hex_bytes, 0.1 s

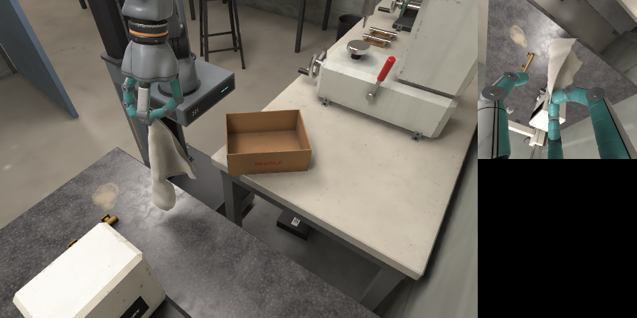R -171 371 445, -13 97 -20, 83 0 -55, 32, tips 0 -58 147, 5 -3 129, -7 -3 131. Camera 771, -2 73 68, 100 3 0

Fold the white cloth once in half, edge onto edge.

7FD7FB7F3800800800C60800800800800800800800800800
